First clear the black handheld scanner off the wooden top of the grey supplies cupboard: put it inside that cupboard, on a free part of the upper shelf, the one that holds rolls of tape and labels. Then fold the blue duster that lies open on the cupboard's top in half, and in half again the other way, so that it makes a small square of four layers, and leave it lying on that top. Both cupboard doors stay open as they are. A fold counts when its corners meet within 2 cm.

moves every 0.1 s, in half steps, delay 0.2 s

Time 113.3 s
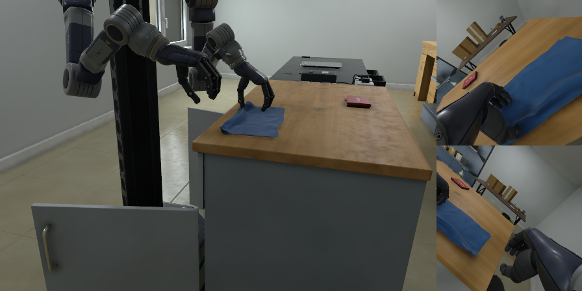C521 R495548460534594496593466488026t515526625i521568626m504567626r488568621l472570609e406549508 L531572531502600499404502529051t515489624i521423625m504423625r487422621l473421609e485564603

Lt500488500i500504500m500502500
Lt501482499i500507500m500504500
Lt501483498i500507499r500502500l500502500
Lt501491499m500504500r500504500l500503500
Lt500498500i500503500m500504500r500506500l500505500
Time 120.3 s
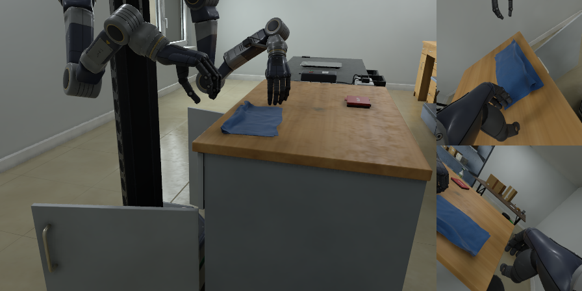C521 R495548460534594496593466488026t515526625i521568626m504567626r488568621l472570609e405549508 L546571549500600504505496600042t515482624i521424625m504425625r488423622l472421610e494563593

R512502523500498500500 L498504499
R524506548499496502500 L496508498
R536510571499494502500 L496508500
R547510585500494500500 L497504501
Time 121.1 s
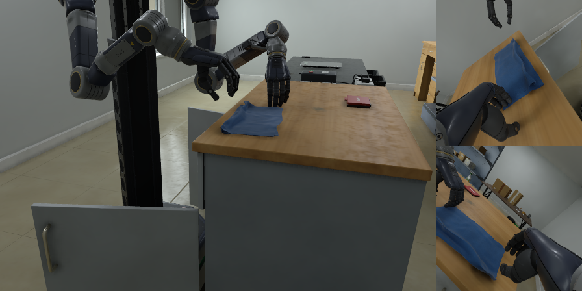C521 R508552485533594498594467494026t515526625i521568626m504567626r488568621l472570609e409553515 L546572549500600503505497600042t515482624i521425625m504425625r488423622l472421610e493564594

R551512591500494500500 L512504497502504501500
R549512590502494501500 L514504498500506500500m500499501
R551514591502494501500 L514504498501506498500i501499500
R551512591500494500500 L517502497503506499500
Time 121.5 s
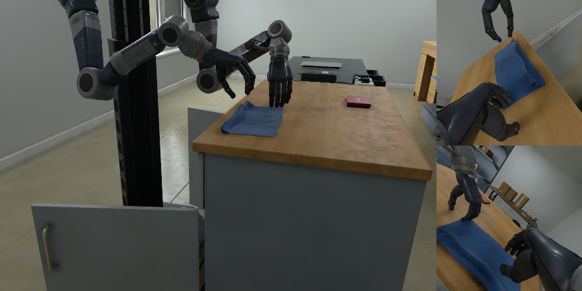C521 R520555505532595500595468499026t515526625i521568626m504567626r488568621l472570609e414554520 L548572548500600503509497600041t515482624i521425625m504425625r488423622l472421610e496563592

R551512591499492502500 L517504497502506501500i500498501
R548512588499494502500 L515504496502506501500m500498501
R539510575500494500500 L515504496502506501500
R528506554 L515504496503506499500
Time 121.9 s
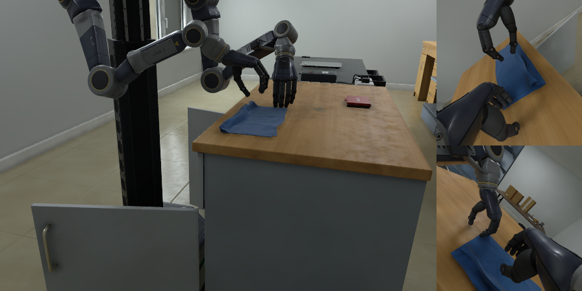C521 R531558525530595501595470503026t515526625i521568626m504567626r488568621l472570609e422552522 L552572547500600503514497599042t515482624i521424626m504425625r488423622l472421610e500562590

R514502528 L511504496503504499500i500499500
R503500508 L508504497502504501500
hold
L499504502501500498500
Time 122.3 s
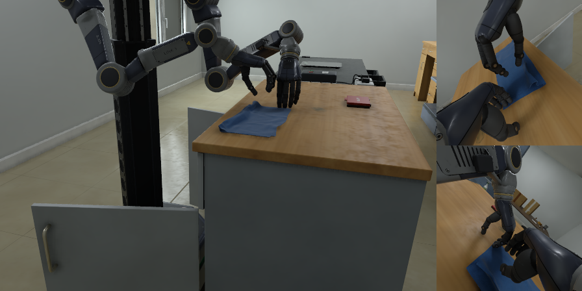C521 R536559532531595502595469505026t515526625i521568626m504567626r488568621l472570609e425551524 L555572546500600504518496598042t515482624i521424626m504424626r488423622l472421610e503561588

R497498501
L499504502
R497500501 Lm499499500
R495506506501504498500
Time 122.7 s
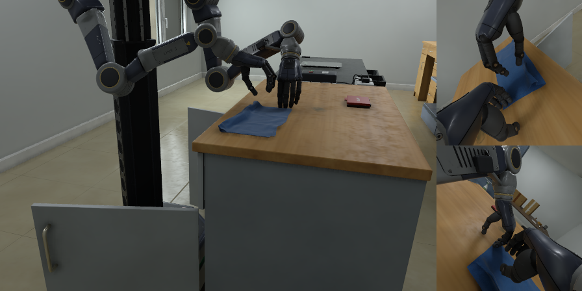C521 R535559532531595502595469505026t515526625i521568626m504567626r488568621l472570609e425551524 L555572546501600503518497598042t515482624i521424626m504424626r488423622l472421610e503561588

R489514515499510497500
R483524523499516497500
R484528526500518496500
R491526520500512496500 Li499500499
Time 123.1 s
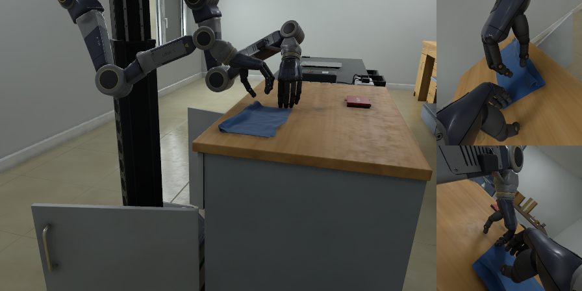C521 R534562535532595499595468498026t515526625i521568626m504567626r488568621l472570609e422554528 L556572546501600503518497598043t515482624i521424626m504424625r488423622l472421610e503561588

R498522510499506497500
R504520502
R505516498
R507512499
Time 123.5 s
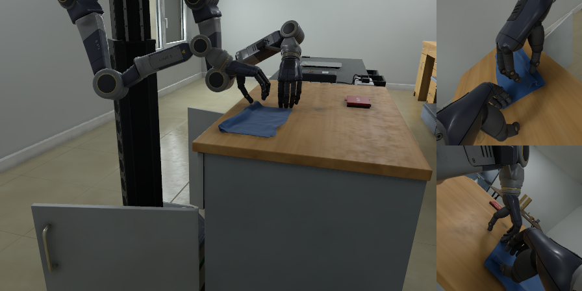C521 R533568537534594497594466492026t515526625i521568626m504567626r488568621l472570609e419557531 L556572546501600503518497598042t515482624i520424625m504424625r488423622l472421610e503561588

R507510499 Li501500501m500499501
R507506499
R505506498 Lm501500501
R503506499
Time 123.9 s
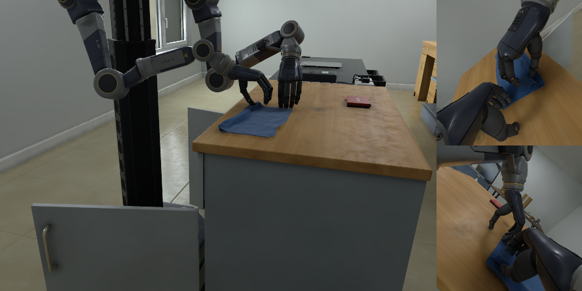C521 R535570537534594497594466492026t515526625i521568626m504567626r488568621l472570609e420556531 L556572546501600503518497598042t515482624i521424625m504424625r488423622l472421610e503561588

hold
R498504499t500499500
hold
Rt500498500
Lm500499500
Rt500497500
R497502503
R494502504t499497501
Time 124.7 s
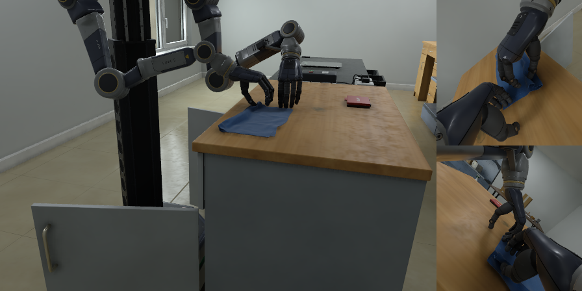C521 R536571537534594497594466492025t515528624i521568626m504567626r488568621l472570609e420556531 L556572546501600503518497598042t515482624i521424625m504424625r488423622l472421610e503561588

R491502505t499497501
R489502504t500496501 Lm499499500
R487502505
R487504505
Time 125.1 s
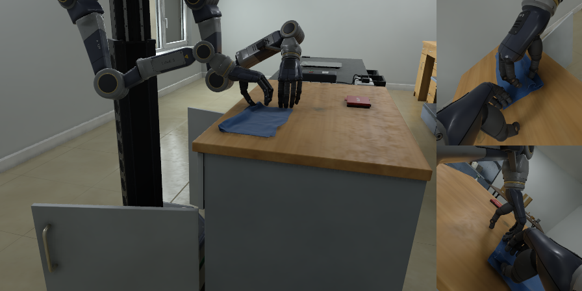C521 R535571537534594497594466492025t515528624i521568626m504567626r488568621l472570609e419557531 L556572546501600503518497598042t515482624i521424625m504424625r488423622l472421610e503561588

R489504506t500496501
R489504506t500495501 Lm500500501
R487502505
R487504505
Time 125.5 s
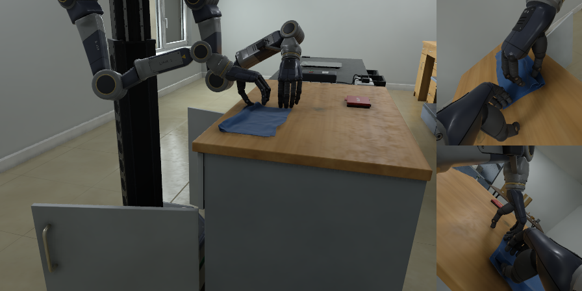C521 R533571538534594497594465492025t515528624i521568626m504567626r488568621l472570609e417557532 L556572546501600503518497598042t515482624i521424625m504424625r488423622l472421610e503561588

R488504503t500495501
R488504503t501494501
R489504504
R491504505 Li499500500
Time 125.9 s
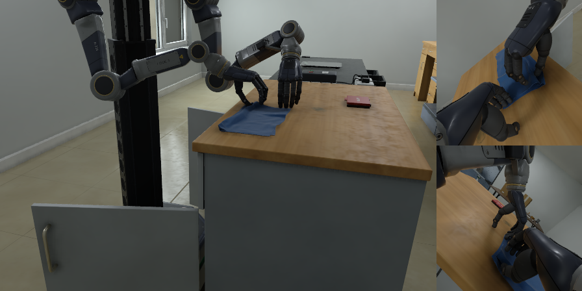C521 R531571539534594497594465492025t515528624i521568626m504567626r488568621l472570609e416558533 L556572546501600503518497598042t515482624i521424625m504424625r488423622l472421610e503561588

hold
Rt501493501
Lm501499500
hold
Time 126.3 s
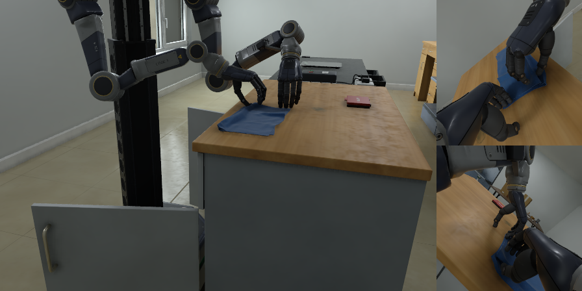C521 R530571539534594497594465493025t515527624i521568626m504567626r488568621l472570609e415558533 L555572546501600503518497598042t515482624i521424625m505424625r488423622l472421610e503561588

Rt501492501
hold
R496502500
hold
R495502502t500493501
R492504503 Lm499499500
R489504504 Li500499500
R489504504
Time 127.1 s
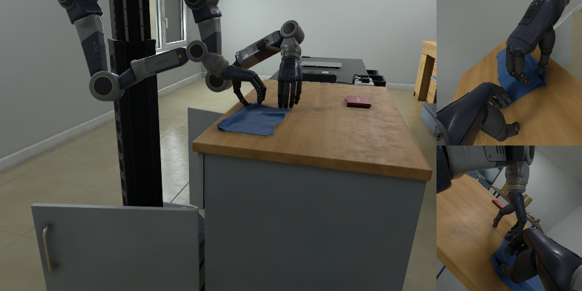C521 R530571540534594497594466493027t515525624i521568626m504567626r488568621l472570609e415559533 L555572546501600503518497598042t515482624i521424625m504424625r488423622l472421610e503561588

R491504505t500495501
R489504504 Lm500500501
Rt500495501
R493504501
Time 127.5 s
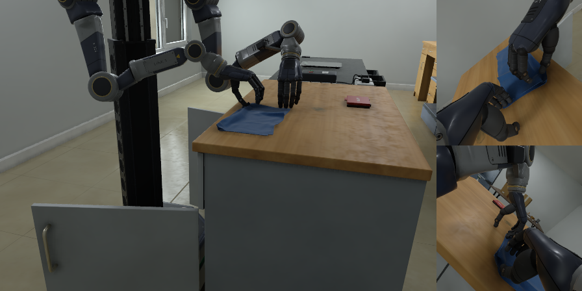C521 R528571540534594497594466493027t515526624i521568626m504567626r488568621l472570609e414559534 L555572546501600503518497598042t515482624i521424625m504424625r488423622l472421610e503561588

hold
Li501500500
Rt500495501
hold
R496500500
R496496500 Li499500500
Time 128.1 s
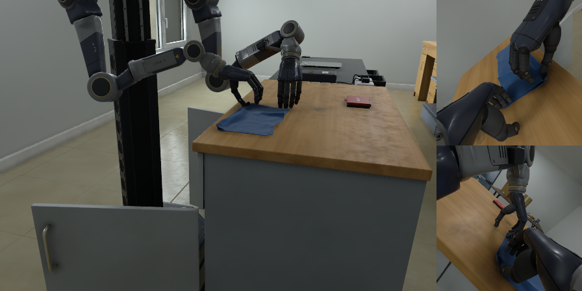C521 R528571540534594497594466493026t515526625i521568626m504567626r488568621l472570609e413559534 L555572546501600503518497598042t515482624i522424625m504424625r488423622l472421610e503561588

R498488499
R499478497
R501470494t500501500e511492485 Li500500501
R501470492t500504499e514492484 Li500500501
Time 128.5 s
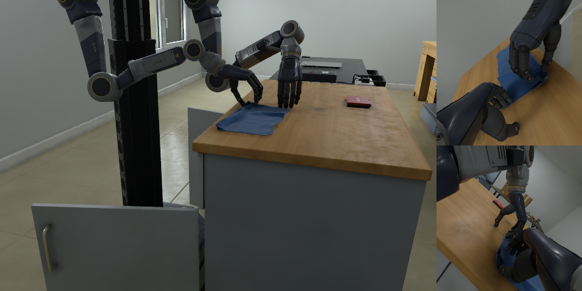C521 R528569540534594497594466492030t515522625i521568626m504567626r488568621l472570609e414559534 L555572546501600503518497598042t515482624i521424625m504424625r488423622l472421610e503561588

R500482496e509496491
R500494500t500503499
hold
hold
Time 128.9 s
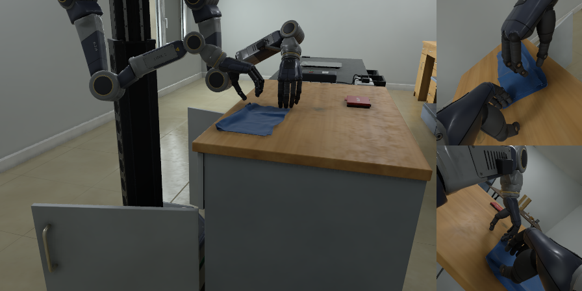C521 R528564539534594497594466492027t515525625i521568626m504567626r488568621l472570609e416558531 L556572546501600503518497598042t515482624i521425626m504424626r488423622l472421610e503561588

R499502506
R503508512 Li500500499
R508512517
R511514520 Lm500500499
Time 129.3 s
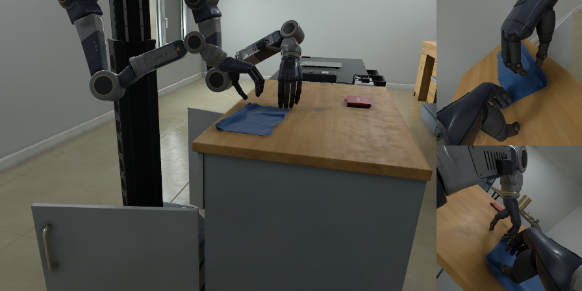C521 R529565540534594497594466492026t515526624i521568626m504567626r488568621l472570609e416558532 L556572546501600503518497598042t515482624i521425626m504424626r488423622l472421610e503561588

R510514516 Li500499500
R509510509
R507508503
R506508501
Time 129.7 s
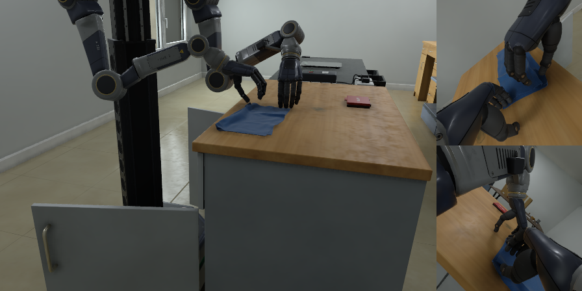C521 R531568543534594497594466492026t515526624i521568626m504567626r488568621l472570609e418557532 L556572546501600503518497598042t515482624i521424625m504424625r488423622l472421610e503561588

R506508501 Lm501499501
R506506501
R504504500
R504504500 Li500500501
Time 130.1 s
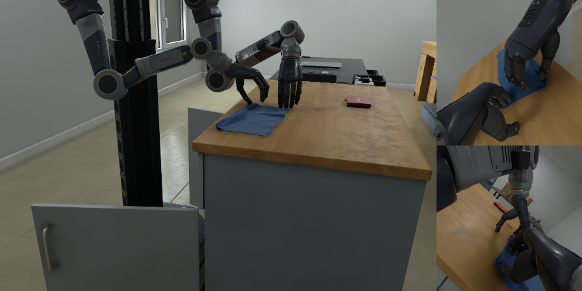C521 R533570543534594497594466493026t515526624i521568626m504567626r488568621l472570609e419557532 L556572546501600503518496598042t515482624i521424625m504424625r488423622l472421610e503561588

R503504499 Lm500499501
R500504500
Lm499500500
hold
